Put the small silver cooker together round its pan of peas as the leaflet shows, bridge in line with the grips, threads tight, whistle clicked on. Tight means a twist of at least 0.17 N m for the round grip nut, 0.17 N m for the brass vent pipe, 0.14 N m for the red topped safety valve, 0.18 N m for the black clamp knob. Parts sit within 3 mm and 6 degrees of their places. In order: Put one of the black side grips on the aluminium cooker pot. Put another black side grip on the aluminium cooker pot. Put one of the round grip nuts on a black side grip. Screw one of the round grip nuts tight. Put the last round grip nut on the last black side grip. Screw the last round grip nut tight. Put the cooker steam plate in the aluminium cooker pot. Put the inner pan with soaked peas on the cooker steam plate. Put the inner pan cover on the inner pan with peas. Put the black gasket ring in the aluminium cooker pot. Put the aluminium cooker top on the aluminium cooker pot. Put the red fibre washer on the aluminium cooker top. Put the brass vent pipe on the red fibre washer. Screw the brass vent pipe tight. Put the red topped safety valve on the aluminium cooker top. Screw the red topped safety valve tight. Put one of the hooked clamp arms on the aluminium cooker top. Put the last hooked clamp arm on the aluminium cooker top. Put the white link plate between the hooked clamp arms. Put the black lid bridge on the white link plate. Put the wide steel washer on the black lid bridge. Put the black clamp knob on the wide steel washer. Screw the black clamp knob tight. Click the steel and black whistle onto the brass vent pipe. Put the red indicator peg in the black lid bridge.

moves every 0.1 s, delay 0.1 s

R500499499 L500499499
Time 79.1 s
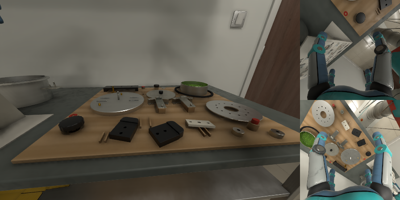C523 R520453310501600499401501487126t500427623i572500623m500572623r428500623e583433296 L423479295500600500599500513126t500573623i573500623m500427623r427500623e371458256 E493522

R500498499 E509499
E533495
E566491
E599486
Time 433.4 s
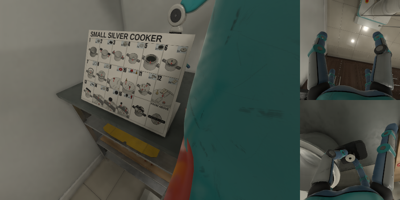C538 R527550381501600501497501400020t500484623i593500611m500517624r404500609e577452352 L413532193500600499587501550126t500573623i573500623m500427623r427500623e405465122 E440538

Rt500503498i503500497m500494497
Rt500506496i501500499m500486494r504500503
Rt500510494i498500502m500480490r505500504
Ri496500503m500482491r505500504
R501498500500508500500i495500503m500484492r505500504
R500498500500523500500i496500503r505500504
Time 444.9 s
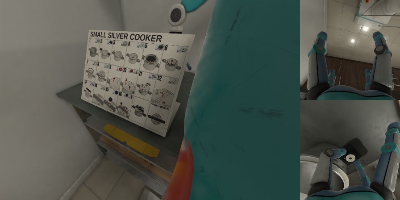C538 R528549381501600501471501404029t500479623i596500609m500521624r406500610e578452352 L413532193500600499587501550126t500573623i573500623m500427623r427500623e405465122 E440538

R500498499500480500500r498500498
R500498500500495500500r498500498
hold
hold
Rt500504500m500494499r496500496
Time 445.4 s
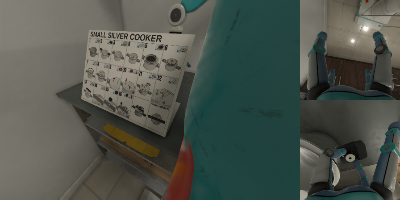C538 R528549381501600501498501400029t500479623i596500609m500521624r408500612e578452352 L413532193500600499587501550126t500573623i573500623m500427623r427500623e405465122 E440538

hold
Rt500504500
Rt500505500m500500499
Rm500501500
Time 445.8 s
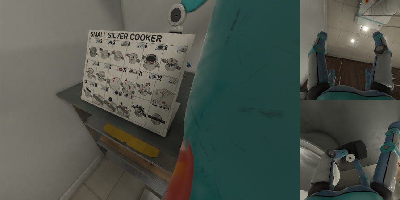C538 R527549381501600501498501400022t500483623i596500609m500518623r408500612e578452352 L413532193500600499587501550126t500573623i573500623m500427623r427500623e405465122 E440538

Rt500501500m500499500
Rt500503498i499500501m500491497r497500497
Rt500507496i497500503m500485493r499500499
Rt500510494i495500504m500482490r502500502
Ri494500505m500483491r504500503
Rt500510495i495500504r504500503
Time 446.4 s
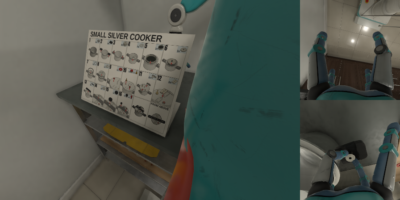C538 R527549381501600501498501400018t500485623i594500611m500517623r409500613e578452352 L413532193500600499587501550126t500573623i573500623m500427623r427500623e405465122 E440538

Ri495500504r504500503
Ri495500504m500484492r504500503
Ri495500503
R501498499500507500500
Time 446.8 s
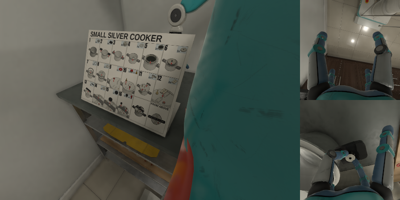C538 R527549381501600501498501400018t500485622i588500615m500516622r413500616e578452352 L413532193500600499587501550126t500573623i573500623m500427623r427500623e405465122 E440538

R501498499500522500500
R501498499500534500500i496500502
R501498499500537500500i495500503
R500498500500538500500
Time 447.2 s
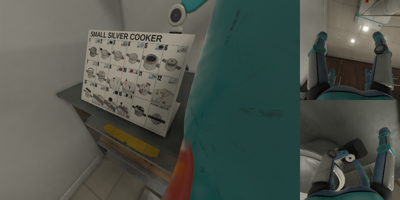C538 R527549381501600501469501405018t500485622i584500618m500516622r416500618e578452352 L413532193500600499587501550126t500573623i573500623m500427623r427500623e405465122 E440538

R500498500500538500500i496500502
R501497500500531500500
R501497500500516500500
R500498500i498500501
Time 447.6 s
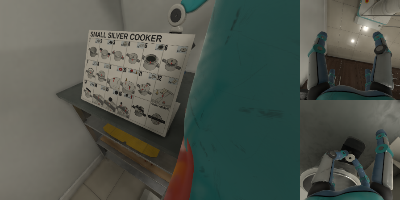C538 R527549381501600500425501433018t500485622i578500621m500516623r416500618e578452352 L413532193500600499587501550126t500573623i573500623m500427623r427500623e405465122 E440538

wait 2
Rt500506497m500491496
Rt500501500i501500500m500499500
Rt500499500m500501500
Rt500497500m500503500
Rt500497499m500503499
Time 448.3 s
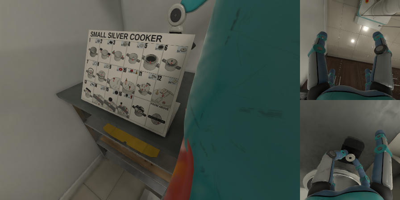C538 R527549381501600500423501436021t500484623i578500621m500518623r416500618e578452352 L413532193500600499587501550126t500573623i573500623m500427623r427500623e405465122 E440538

hold
Rt500498500i506500496m500501500r496500497
Rt500498501i511500493m500501501r495500496
R501498500500497501500t500498501i511500493r491500493
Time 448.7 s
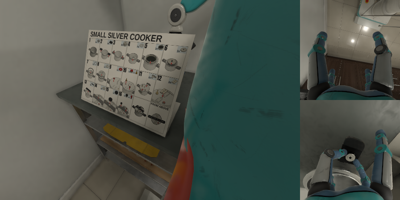C538 R527549381501600500423501436026t500481622i580500620m500520622r415500617e578452352 L413532193500600499587501550126t500573623i573500623m500427623r427500623e405465122 E440538

R501498500500489501500i511500493r491500493
R502498499500478500500t500499500i509500493r493500494
R501498499500465499500t500499500i507500494
R501498500500456500500r497500497
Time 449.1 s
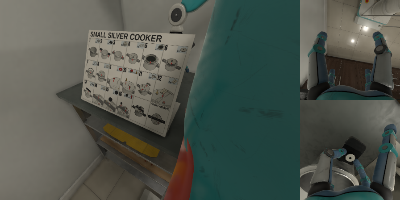C538 R528549381501600501440501420028t500479623i592500612m500521623r409500613e578452351 L413532193500600499587501550126t500573623i573500623m500427623r427500623e405465122 E440538

R500499500500452500500r497500498
R500499500500461500500i502500499
R500499499500480500500r496500497
Rr496500496
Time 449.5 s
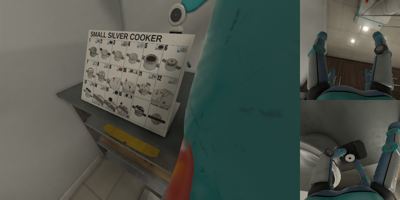C538 R528549381500600501498501400029t500479623i596500608m500521623r407500611e578452352 L413532193500600499587501550126t500573623i573500623m500427623r427500623e405465122 E440538

R501498500
hold
Rt500505500m500495500
R500499499
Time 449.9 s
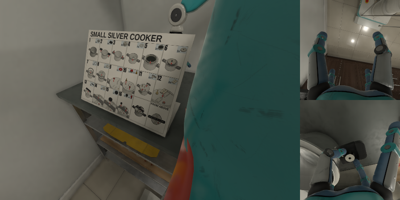C538 R528549381500600501498501400029t500479623i596500608m500521623r407500612e578452351 L413532193500600499587501550126t500573623i573500623m500427623r427500623e405465122 E440538

R499500499t500505500m500494500
Rt500505500m500499500
R500499501t500502499m500496498
Rt500506497i498500502m500490495r498500498
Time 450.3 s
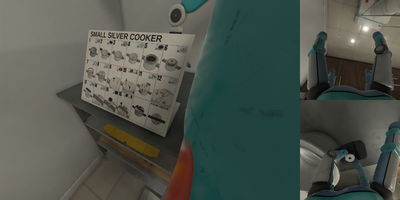C538 R528550381500600501498501400021t500484624i596500608m500518624r408500612e578453352 L413532193500600499587501550126t500573623i573500623m500427623r427500623e405465122 E440538

R500499500500507500500t500509495i495500504m500483491r501500501
R499499500500522500500t500510494m500482490r503500503
R499498500500534500500t500510495i495500504m500482491r504500503
R500498501500538500500i495500504r505500503
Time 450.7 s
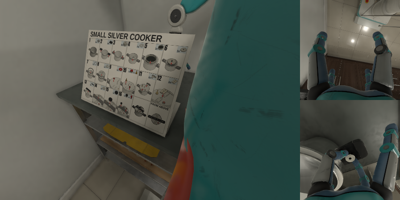C538 R527549381501600501477501403018t500485622i592500612m500516623r410500614e577452353 L414531192500600499586501550126t500573623i573500623m500427623r427500623e406464122 E440538

R500498501500538500500i495500504m500483492r504500503
R500498501500538500500i494500504r505500503
R500498501500531500500i494500504r505500503
R500498501501516500500i495500503r503500502
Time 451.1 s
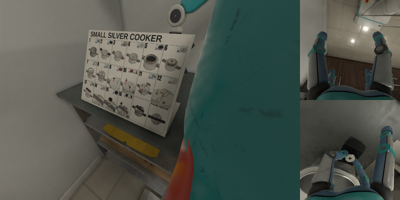C538 R526549382501600500429501430018t500485622i586500617m500516623r415500618e577452353 L414531192500600499586501550126t500573623i573500623m500427623r427500623e406464122 E440538

Ri495500503r503500502
hold
R500498501500500501500i496500502r501500500
hold
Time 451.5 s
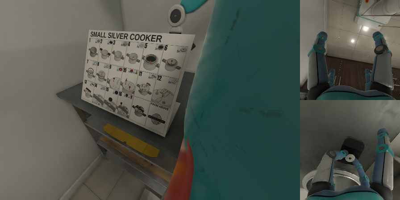C538 R526549382501600500423501436018t500485623i581500620m500516623r419500620e577452353 L414531192500600499586501550126t500573623i573500623m500427623r427500623e406464122 E440538

hold
Rt500506498m500491496r500500501
Rt500501500i501500499m500499500
Rt500499500m500501500r501500501
Rt500497500m500502500
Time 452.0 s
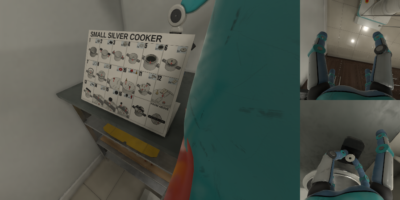C538 R526548382501600500423500436019t500484623i579500620m500517624r419500620e577451353 L414531192500600499586501550126t500573623i573500623m500427623r427500623e406464122 E440538

Rt500496499i501500500m500503499
hold
hold
Rt500499500i507500495m500502500r493500495
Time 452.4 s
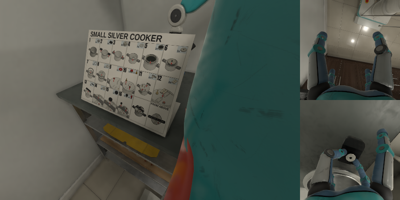C538 R527550381500600500423500436026t500480622i581500620m500519623r420500620e578453352 L414532192500600499587501550126t500573623i573500623m500427623r427500623e405465122 E440538

R500498500500496500500t500499501i510500493r489500493
R500498499500489500500i513500491
R501498499500478500500r491500493
R501498499500465500500i507500495r493500494
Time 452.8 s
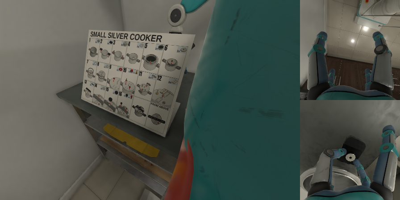C538 R527550381501600500435501424029t500479623i593500612m500521623r409500613e578453352 L413532193500600499587501550126t500573623i573500623m500427623r427500623e405465122 E440538

R500498499500456500500
R500498499500452500500i502500498
R500498500501461500500
R501498500501480500500r499500499
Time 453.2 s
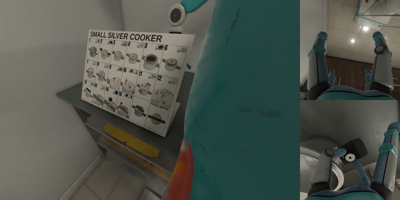C538 R527549381500600501488501401029t500479623i595500610m500521623r405500609e578453352 L413532193500600499587501550126t500573623i573500623m500427623r427500623e405465122 E440538

Ri502500498
Ri503500497
hold
Rt500505500i502500498m500495500
hold
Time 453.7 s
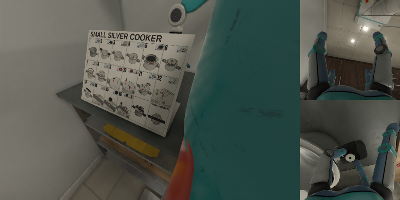C538 R527549381500600501498501400027t500480623i594500610m500520623r404500608e578452352 L413532193500600499587501550126t500573623i573500623m500427623r427500623e405465122 E440538

Rt500505500
Rt500505500m500495500
Rt500503499m500496499
Rt500507496i501500499m500490495r503500502
Rt500510494i498500502m500484491r505500504
Rt500511494i495500504m500483491r505500504
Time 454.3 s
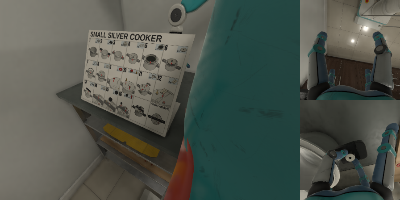C538 R527549381500600501498501400020t500484624i593500611m500517624r404500609e578452352 L413532193500600499587501550126t500573623i573500623m500427623r427500623e405465122 E440538

Rt500512494i495500504r505500504
Ri495500504r505500504
R501498500i496500503r506500504
Ri497500502r506500504
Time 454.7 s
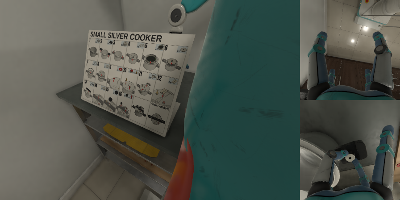C538 R527549381500600501498501400018t500485623i588500615m500516623r410500613e578453352 L413532193500600499587501550126t500573623i573500623m500427623r427500623e405465122 E440538

R501498500500507500500r506500504
R501498500500522500500r506500503
R501498499500533500500i498500501m500483491r506500503
R501498499500537500500r506500503
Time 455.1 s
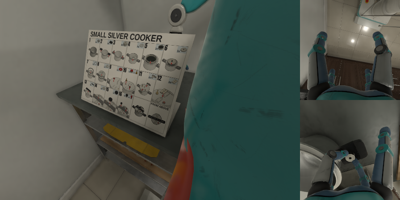C538 R528549381500600501483501401018t500485623i585500617m500516623r417500618e578452352 L413532193500600499587501550126t500573623i573500623m500427623r427500623e405465122 E440538

R501498500499538500500i497500502
R501498500499538500500
R501498499500531500500i497500502r503500502
R501498499500516500500i499500500
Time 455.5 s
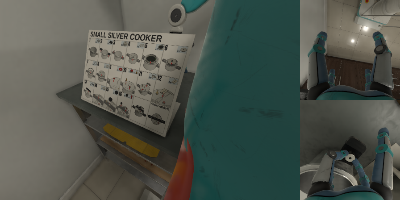C538 R527549381501600500433500426018t500485623i583500619m500516623r422500621e578453352 L413532193500600499587501550126t500573623i573500623m500427623r427500623e405465122 E440538

R501498500500505500500
hold
Ri498500501
Rt500506497i498500501m500490495
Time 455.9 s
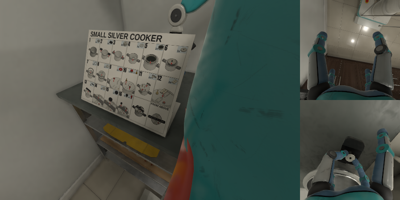C538 R527550381501600500423501436018t500485623i580500620m500516623r425500622e578453352 L413532193500600499587501550126t500573623i573500623m500427623r427500623e405465122 E440538

Rt500501500i499500500m500499500
Rt500499500i501500500m500501500
Rt500497500m500502500
Rt500496499m500503499
hold
Rt500498500m500502500
Rt500498500i505500496r492500496
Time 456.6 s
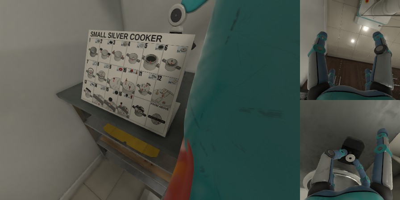C538 R528549381501600500423501436026t500481622i581500620m500520623r425500622e578452351 L413532193500600499587501550126t500573623i573500623m500427623r427500623e405465122 E440538

R500499499500496500500i506500496r488500494
R500499499500489500500i508500495r488500493
R500499500500478500500t500499501i510500493r490500493
R500498500500465500500i508500494
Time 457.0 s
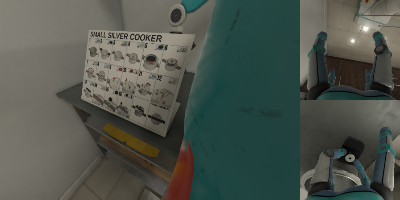C538 R527550381501600500428501431028t500480622i587500616m500521623r414500617e578453352 L413532193500600499587501550126t500573623i573500623m500427623r427500623e405465122 E440538

R500498500500456500500r494500495
R501498500500452500500i504500496
R501499500500461500500
R500498500500480500500
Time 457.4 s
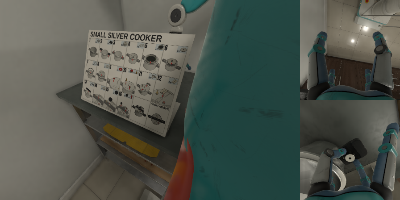C538 R528550381501600500481501402029t500479623i594500610m500521623r412500615e578453352 L413532193500600499587501550126t500573623i573500623m500427623r427500623e405465122 E440538

Ri503500497
R500498500i503500497r496500497
hold
Rt500506500m500495500r493500494
